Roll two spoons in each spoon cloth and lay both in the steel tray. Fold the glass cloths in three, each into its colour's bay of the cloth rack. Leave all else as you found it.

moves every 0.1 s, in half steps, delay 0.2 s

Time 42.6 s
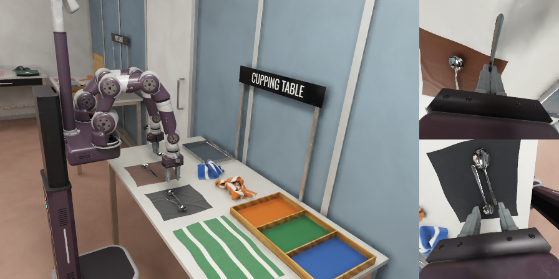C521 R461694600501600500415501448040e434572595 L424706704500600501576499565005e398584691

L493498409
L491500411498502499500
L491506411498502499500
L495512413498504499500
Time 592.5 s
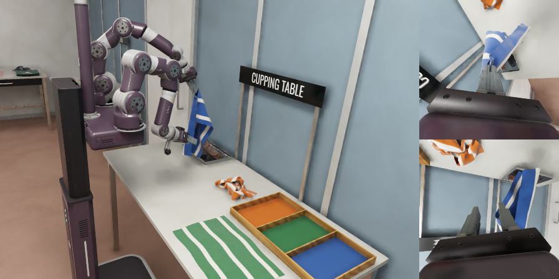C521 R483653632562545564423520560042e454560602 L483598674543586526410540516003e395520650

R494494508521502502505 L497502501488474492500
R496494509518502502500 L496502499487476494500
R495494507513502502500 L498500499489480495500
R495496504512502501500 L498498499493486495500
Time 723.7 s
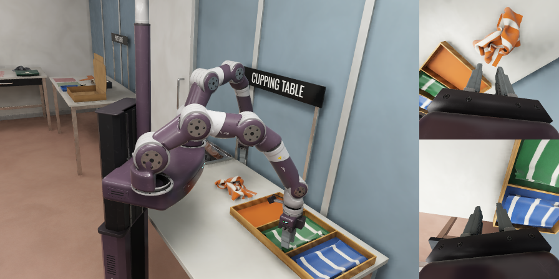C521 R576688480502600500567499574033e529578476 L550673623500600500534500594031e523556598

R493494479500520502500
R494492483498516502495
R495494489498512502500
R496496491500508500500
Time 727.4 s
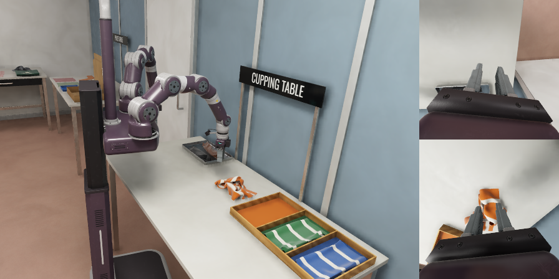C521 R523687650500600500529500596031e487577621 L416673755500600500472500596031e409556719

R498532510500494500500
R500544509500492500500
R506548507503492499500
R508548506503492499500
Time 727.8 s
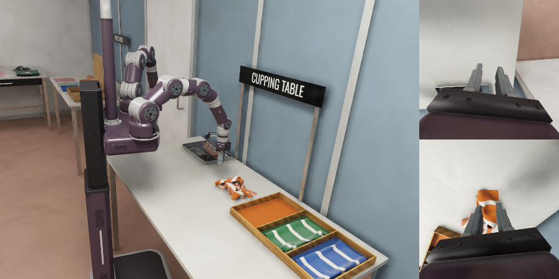C521 R523694652500600499525501597031e488584623 L415673756500600499472501596031e409556719

R506546507501492498500
R505544509501492498500
R505542509503492499500
R502538505502494501500
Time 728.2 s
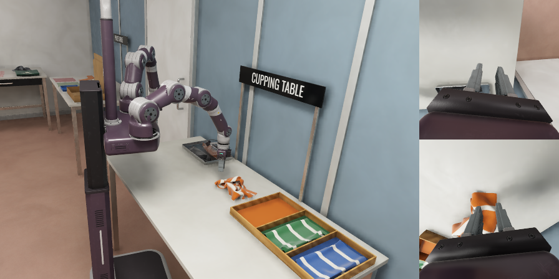C521 R525706654500600500518500598031e490595624 L416673755500600500472500596031e409556719

R502530501
R501524498501498498500
R501518498
R500512500
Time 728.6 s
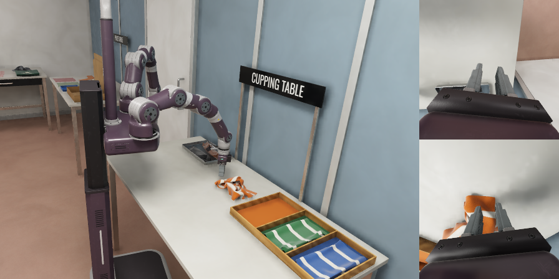C521 R526712655500600500515500599031e490603625 L416673755500600500472500596031e409556719

R498506499
hold
hold
hold
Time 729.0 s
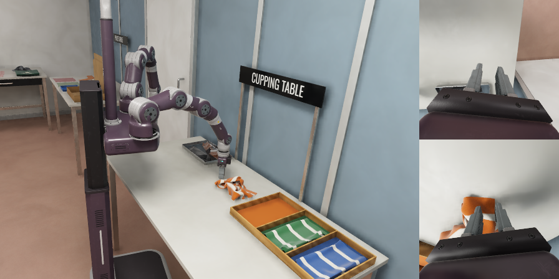C521 R526714655500600500515500599031e490605625 L416673755500600500472500596031e409556719

R501502494500508500500
R500508491500516500500
R500514491500520500500
R500516491500522500500
R499516493502516501500
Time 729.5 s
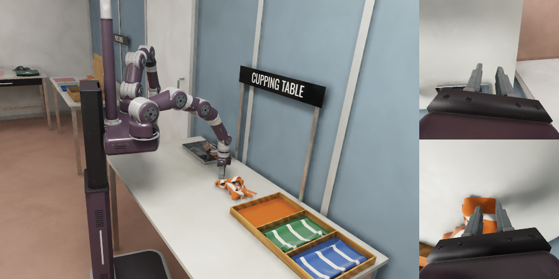C521 R526716654500600500523500597031e490607624 L416673755500600500472500596031e409556719

R498516495502510501500
R500514496501506498500
R499514497
R498512499
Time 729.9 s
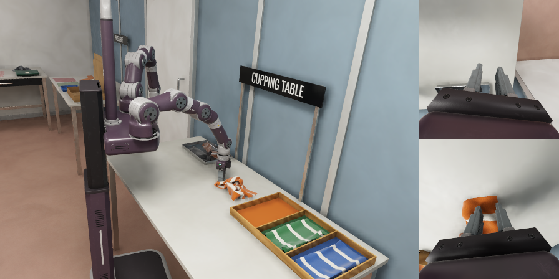C521 R526720654500600500534500594031e490611624 L416673755500600500472500596031e409556719

R500510500
R499510497
R499508497
R497508497
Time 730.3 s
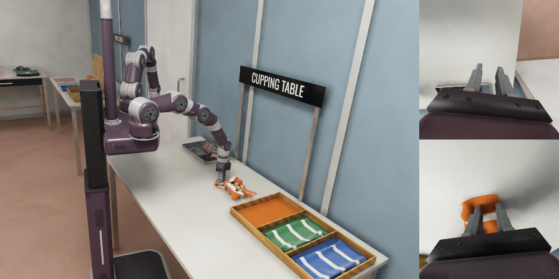C521 R526723654500600500534500594031e490614624 L416673755500600500472500596031e409556719

R497510497
hold
hold
R497510497502500501495
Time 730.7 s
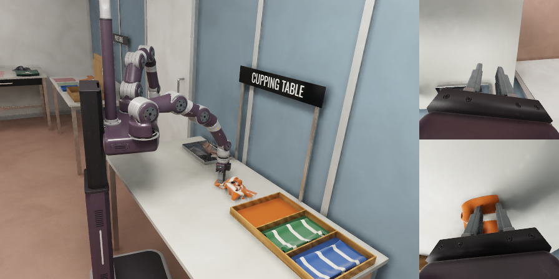C521 R526723654501600500534500594031e490614624 L415673755500600500472500596031e409556719

hold
hold
hold
R497510497502500501496
hold
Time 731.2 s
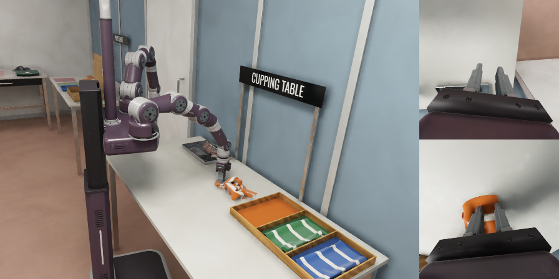C521 R526723654501600500534500594026e490614624 L415673755500600500472500596031e409556719

hold
hold
R499510497502498501495
hold
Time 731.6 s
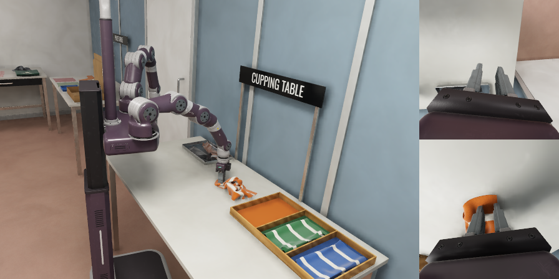C521 R526723654501600500535500594023e490614624 L415673755500600500472500596031e409556719

hold
hold
R497510497502500501496
hold
hold
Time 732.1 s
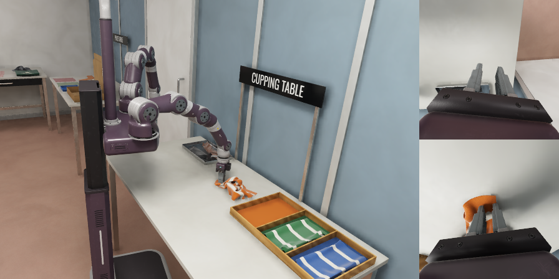C521 R526723654501600500534500594015e490614624 L415673755500600500472500596031e409556719

hold
R496510498502500501496
hold
hold
hold
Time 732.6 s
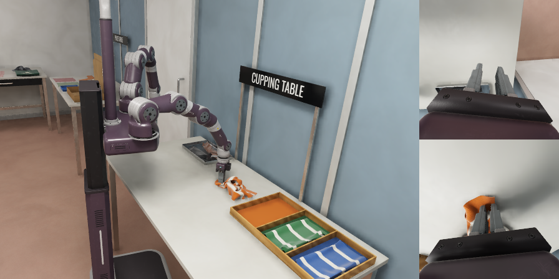C521 R526723654501600500535500594011e490614624 L415673755500600500472500596031e409556719

R497510497502498501497
hold
hold
hold
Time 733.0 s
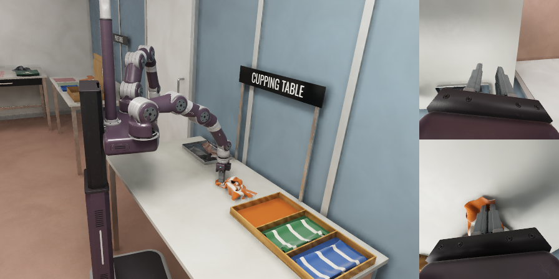C521 R526723654501600500534500594007e490614624 L415673755500600500472500596031e409556719

R497510497502500501497
hold
R497510497501500503505
hold
R497510497502500501495
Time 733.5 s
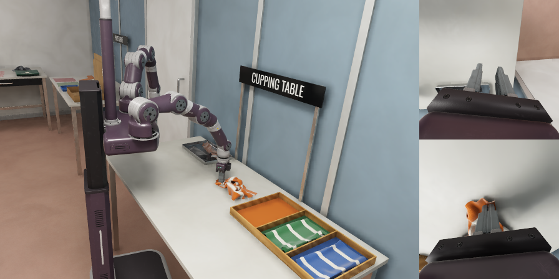C521 R526723654501600500534500594002e490614624 L415673755500600500472500596031e409556719

hold
hold
hold
hold
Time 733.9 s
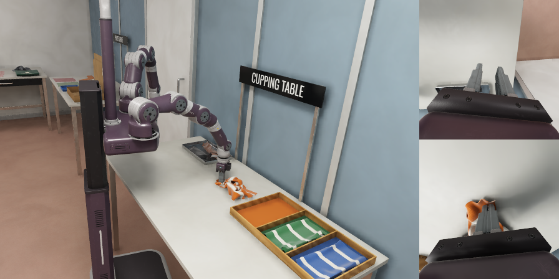C521 R526723654501600500534499594002e490614624 L415673755500600500472500596031e409556719

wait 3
R497504497 L506498496503500499500
R498498495 L511498496
R498488495 L516496494504502500500
R496476494 L521496492507502499500
R498464495 L524496489510502498500
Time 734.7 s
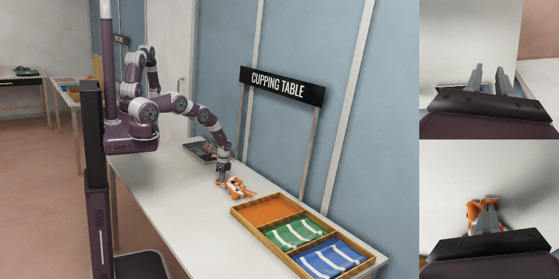C521 R526722653500600501534499594002e490612624 L417673755500600501472499596031e410556718

R499460493 L530496487512502497504
R498458490497496501500 L539496486513502495500
R499456487497490501500 L544498484514502493500
R500456485500486500500 L544498484514502493500
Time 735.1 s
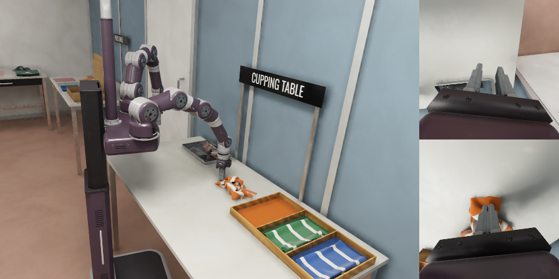C521 R526715653500600501534499594002e491603623 L424672753502600509474492596031e414554715

R501456483500482500500 L544498480512504492506
R500458480500480500500 L544494480513504490500
R501458478499482502500 L543496477513502490497
R501456478499482502500e501482494 L544496478511504490500e523496486
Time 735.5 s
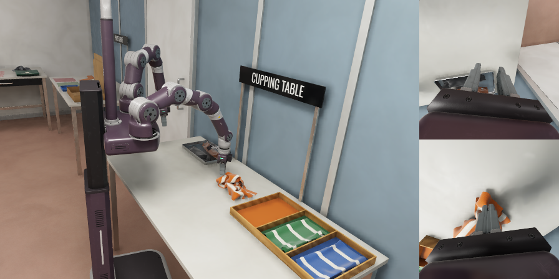C521 R526705650501600501522499597002e491593621 L434672750507598519475483595037e418553710

R502456479500480500500e494488489 L545496476511504490500e526496490
R501456478500480500500 L546496474511502490500
R499456478500482500500 L545496472511504490500
R501456478500482500500 L542496468510504487500
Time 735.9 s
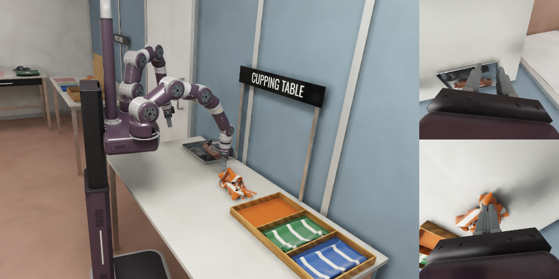C521 R527696645500600500508500600002e489585617 L444672746515595528476476594034e423552707

R502456479500480500500 L541496470511504485505
R502454479500480500500 L539496469508504486500
R501454478497482501500 L538496468508504486500
R499456478497482501500 L538498468508506486500
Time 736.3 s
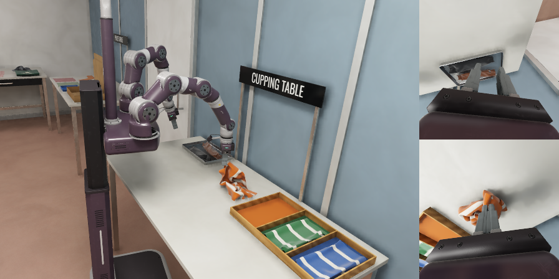C521 R527686641500600501493499600002e488576614 L453671740524591535476471593039e427553702

R499456478500482500500 L537498466507506483500
R500456480500480500500 L537496466505506483500
R499458482500480500500 L535496465505506483500
R499464487500482500500 L536496463505506483500
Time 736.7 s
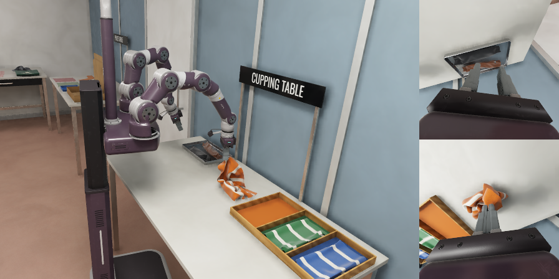C521 R528676636500600501479499598002e486568610 L462671733535585539476468592039e431555698

R500468489500482500500 L534496462505506483500
R500470491501482498500 L530498461503506484500
R497472492501482498500 L529496458503506484500
R497472492501480498500 L527496457503506484500
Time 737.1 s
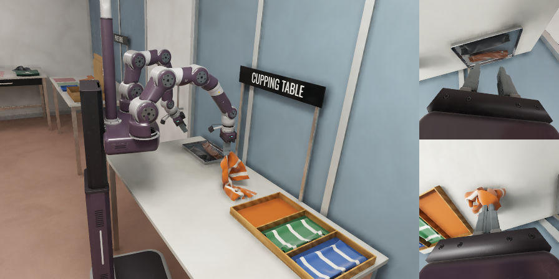C521 R528669634501600501465499593002e484562607 L470671725547578541475467591039e435557694

R497470492501480498500 L526498459501506483504
R495470491499482497500 L527498462499506482500
R496470489499482497500 L526498461501506483500
R496470489501480498500 L523496462501508483500
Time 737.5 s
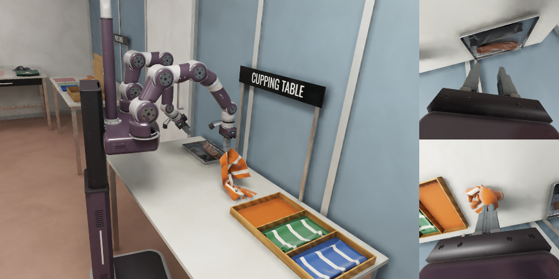C521 R527662632503600502450500586002e482557605 L477670715559570540475469592043e438561689

R496470489501480498500 L521494461499508482500
R498470490501482498500 L522496459497508481500
R498470490499482497500 L520496459496508483503
R498470490499482497500 L517496460498508484500
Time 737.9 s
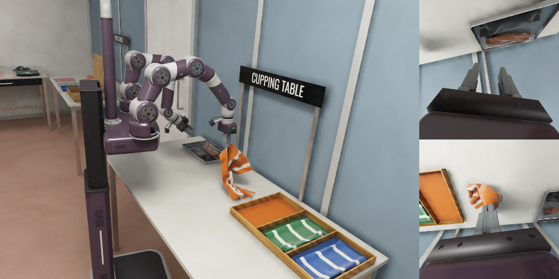C521 R527656631504600503439500579002e479552603 L482670708568563537476472593043e441565685

R496470489499482497500 L517496460498508484500
R496470489501480498500 L516498459496508483496
R498468490501480498500 L512498457496508485497
R498470490499482497500 L511498459496508485500
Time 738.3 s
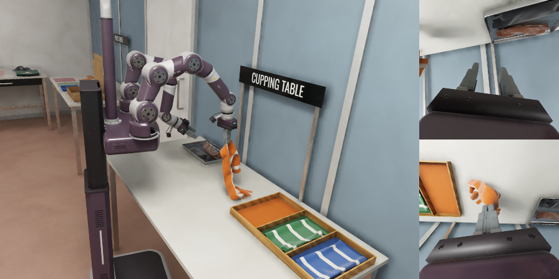C521 R527650628506600503428502569002e476548600 L487669699578555532478477595043e444569681

R495470491499482497500 L510498461494508484500
R495470491499482497500 L510496461494508484500
R496468489499482497500 L509496460494508484500
R496470489499480497500 L509496460494510484504
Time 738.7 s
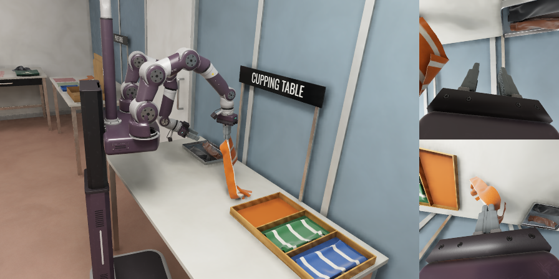C521 R526643627507600504419503558002e473544598 L490669691585546525481483597043e446574677

R497470492499480497500 L507498459493510486500
R497470492499482497500 L506496461493510486500e513524484
R497470492499482497500 L501496461493508486500e520526485
R499470493499482497500 L501498463492508488500
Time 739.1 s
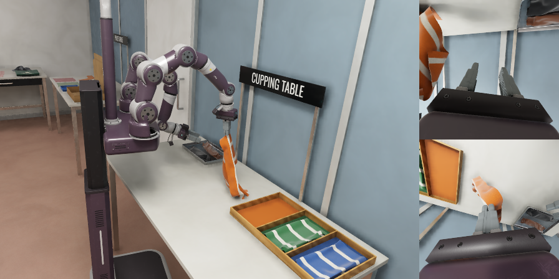C521 R526637625509599505411505546002e469540595 L492669682591537517486490598047e448579673

R497474492499484497500 L502498466494508489500
R497478492499488497500 L502498470495508491503
R496480494498490499500 L502498475495506491500
R497484497498490499500 L501500478494506493495
